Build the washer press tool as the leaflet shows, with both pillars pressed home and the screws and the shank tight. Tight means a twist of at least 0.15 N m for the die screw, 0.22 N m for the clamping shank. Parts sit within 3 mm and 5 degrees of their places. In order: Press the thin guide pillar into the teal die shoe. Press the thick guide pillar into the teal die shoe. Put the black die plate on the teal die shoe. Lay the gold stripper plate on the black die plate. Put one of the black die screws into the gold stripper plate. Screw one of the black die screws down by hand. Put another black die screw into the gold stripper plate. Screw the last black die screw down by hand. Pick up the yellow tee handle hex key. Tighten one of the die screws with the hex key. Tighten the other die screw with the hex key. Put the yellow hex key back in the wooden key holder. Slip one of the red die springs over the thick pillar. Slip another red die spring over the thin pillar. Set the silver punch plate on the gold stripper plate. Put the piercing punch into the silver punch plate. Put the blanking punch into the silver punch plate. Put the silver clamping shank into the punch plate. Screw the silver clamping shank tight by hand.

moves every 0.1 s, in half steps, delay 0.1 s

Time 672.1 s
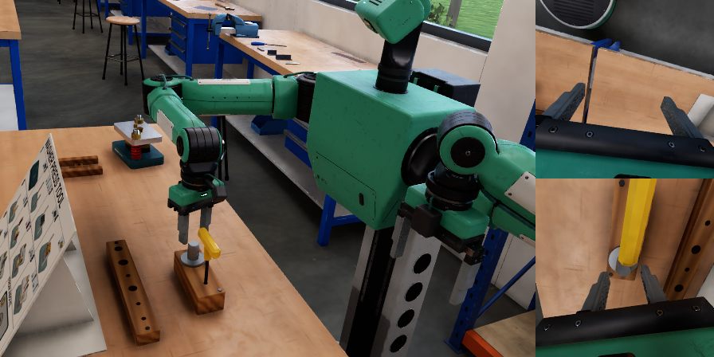C525 R479653485500600500428500430045e446603572 L573609405500600500550500413110e655593386

R500498504
R500498506
hold
hold
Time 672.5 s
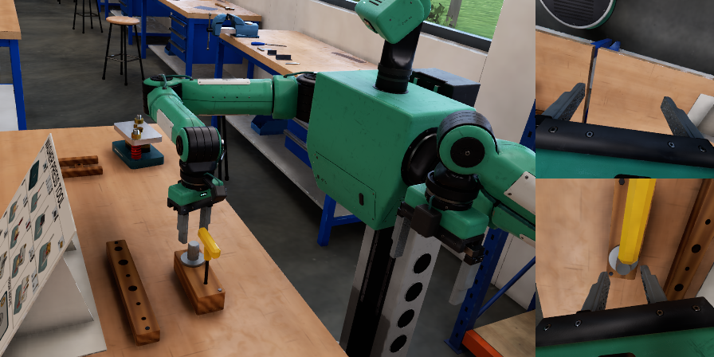C525 R479652485500600500428500430045e446603573 L573609405500600500550500413110e655593386

hold
R504506502
R506514502
R504526504
R502534504
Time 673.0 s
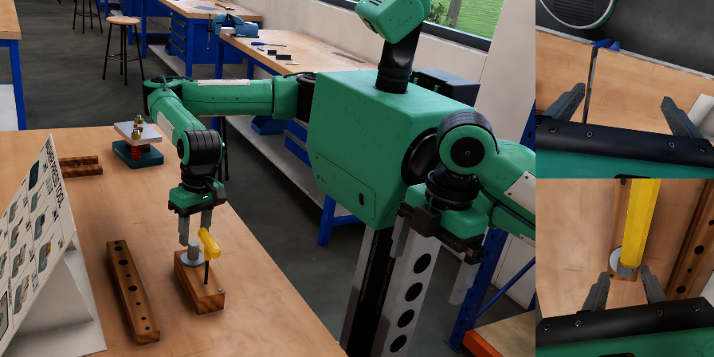C525 R479656486500600500428500430045e447604573 L573609405500600500550500413110e655593386

R502528504
R502516502
R502508502500500500500e500498498
hold
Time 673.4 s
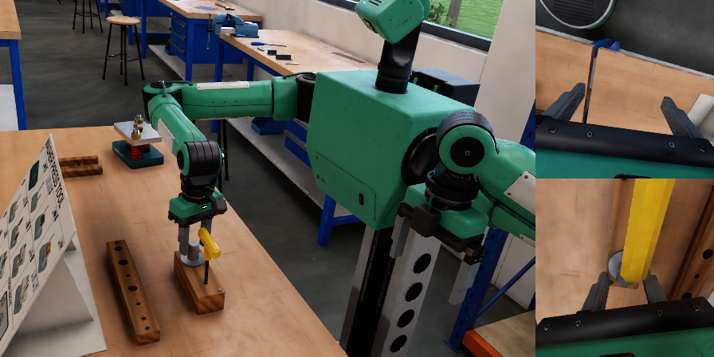C525 R479661486500600500428500430045e447606573 L573609405500600500550500413110e655592386

hold
R502498502500500500460
R502498502500500500460
R500498502500500500461
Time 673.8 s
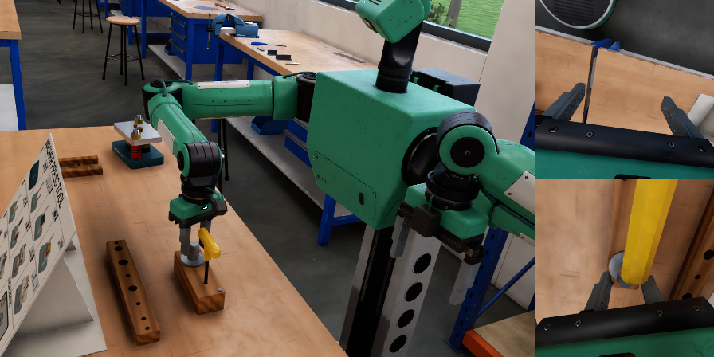C525 R480660485500600500428500430025e447606573 L573609405500600500550500413110e655592386

hold
R502496504
R502482504
R502464506
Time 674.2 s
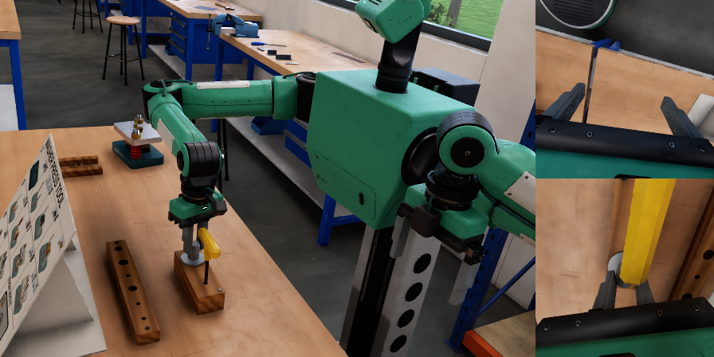C525 R480659486500600500428500430024e447605573 L572609405500600500550500413110e655592386

R502458506
R502464504
R502480502
R502490502
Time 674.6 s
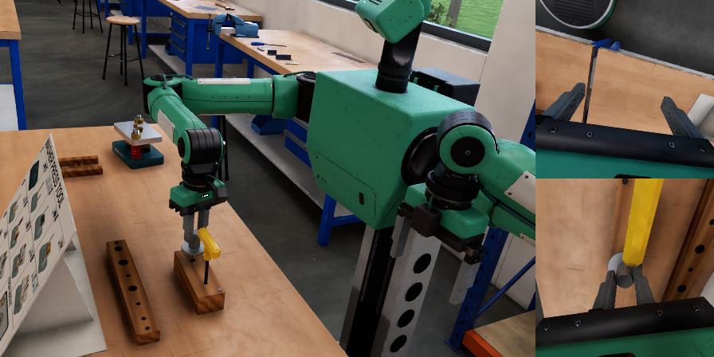C525 R480653486500600500428500430024e446602573 L573609406500600500550500413110e655592386

hold
R500496502
R500496504
R497492512
R492488524500496500500
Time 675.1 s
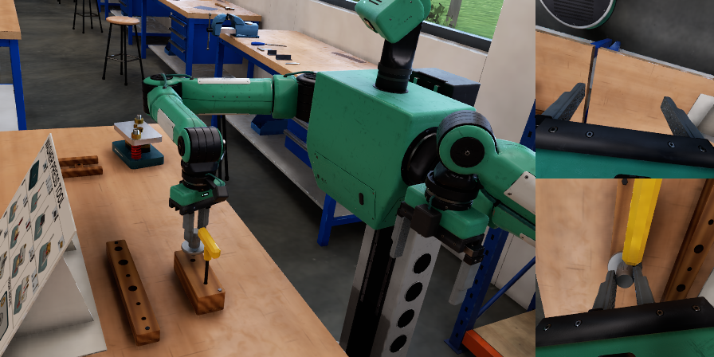C525 R479652487500600500428500430024e446602573 L573609405500600500550500413110e655592386

R483484543500492500500
R472480562500490500500
R466480582498488500500
R461482595500486500500
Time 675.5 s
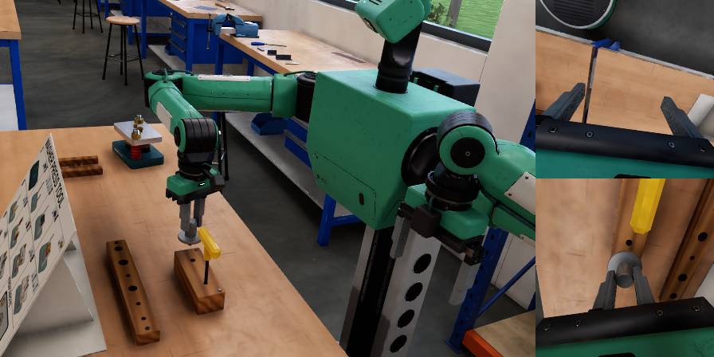C525 R474649499500600500434500425024e446600588 L573609405500600500550500413110e655592386

R461484601500484500500
R461484601500484500500
R461484603502484500500
R458484607502484500500e536488613
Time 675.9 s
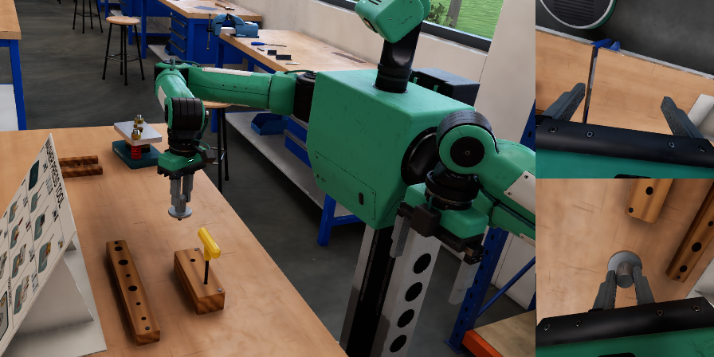C525 R466646518500600499442499418024e450599613 L573609406500600500550500413110e655592386

R456484605500484500500e544486611
R455482603500484500500
R457480603502482500500
R458480605502482500500
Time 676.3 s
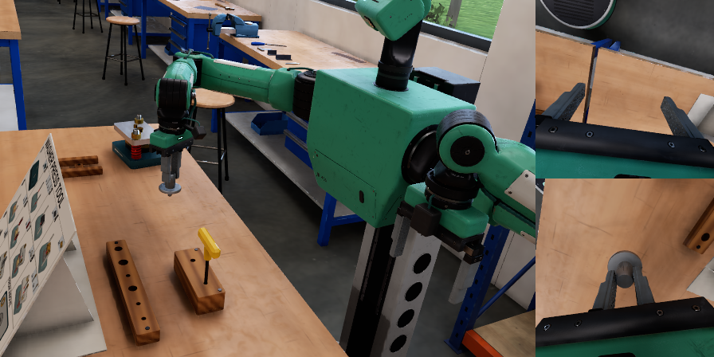C525 R454643544500600500455500411024e461596637 L573609406500600500550500413110e655592386

R460480605500484500500
R464482608500484500500
R462482608500484500500
R461480603500484500500
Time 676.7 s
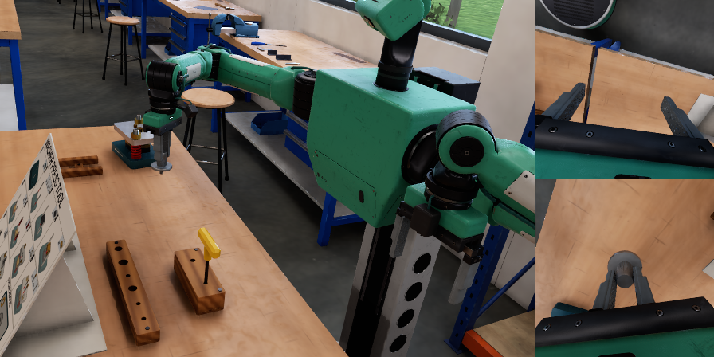C525 R447640565500600500466500406024e476595655 L572609406500600500550500413110e655592386

R459478601502484500500
R459478601502484500500
R457480603500482500500
R457482603500482502500e546504531
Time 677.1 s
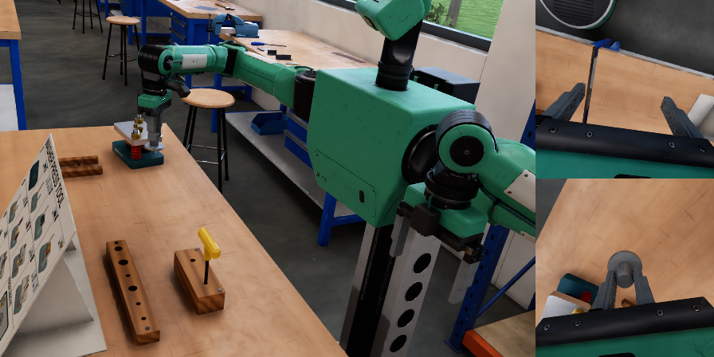C525 R436635590501600499480500402024e489593665 L572609406500600500550500413110e655592386

R463482604502484502500e540506525
R467482604502484500500e536504523
R463484600500484500500
R459486597500484500500
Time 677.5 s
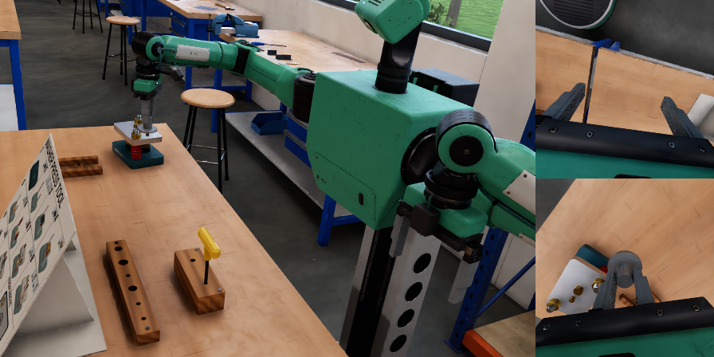C525 R428632610501600499490500400024e498594671 L572609406500600500550500414110e654593386

R457488595502484502500
R459492593502484502500
R466500586502486500500
R473510576502488500500
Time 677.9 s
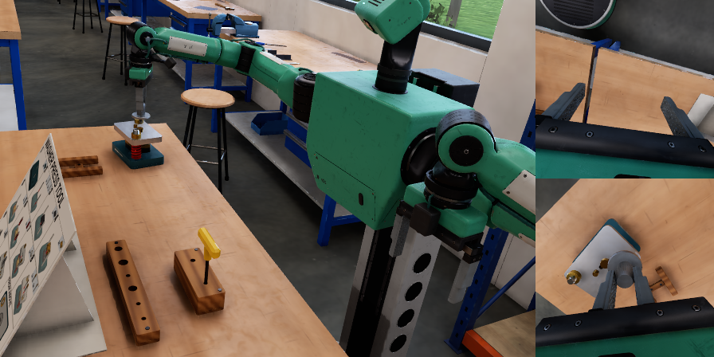C525 R418631634501600500504500400024e500594672 L572609406500600500550500413110e654593386

R480526553500490502500
R490536527
R495530510502498500500
R500520502
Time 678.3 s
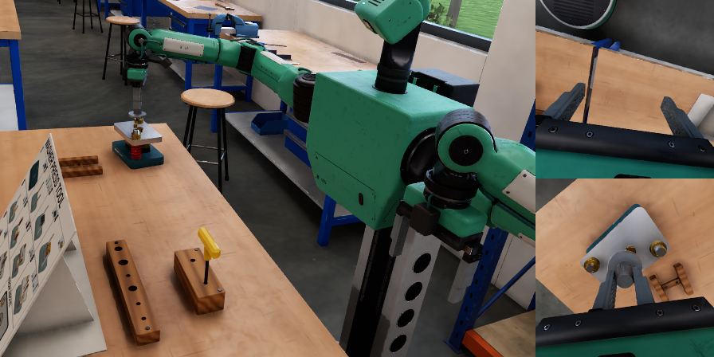C525 R414638642500600500509500400024e501593673 L572609406500600500550500413110e654593386

R502508498
R502500498
hold
hold
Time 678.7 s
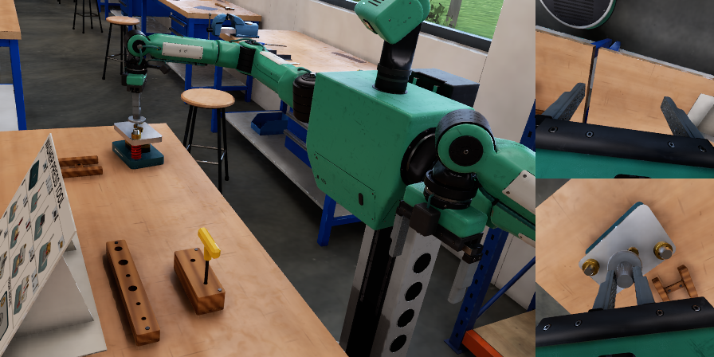C525 R414640642500600500509500400024e501593673 L572609406500600500550500413110e654593386

hold
hold
R504494496
R506494494
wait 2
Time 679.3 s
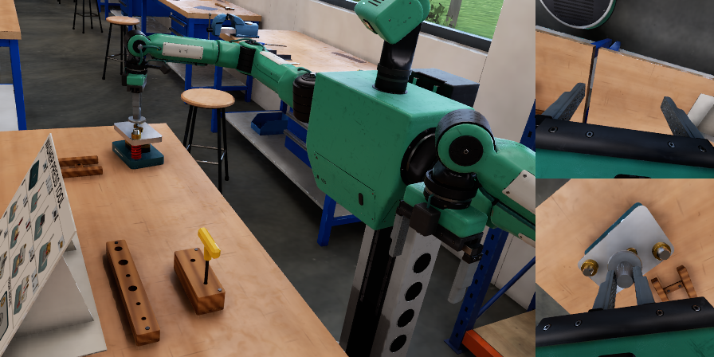C525 R414640641500600500509500400024e501593673 L572609406500600500550500413110e654593386

R504500500
R506506500
R508510501
R506512500
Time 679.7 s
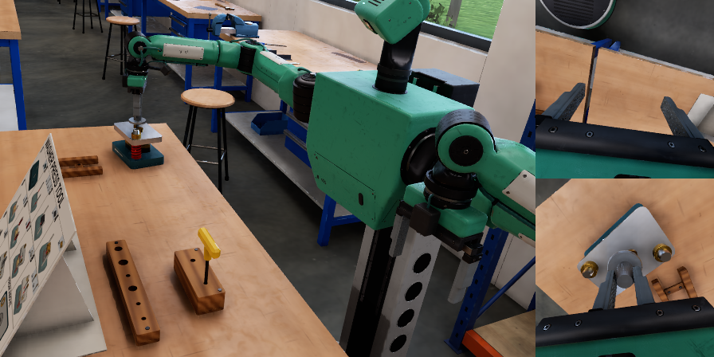C525 R415642641500600500509500400024e502593673 L572609406500600500550500413110e654593386

R504510498
R504508498
hold
hold
hold
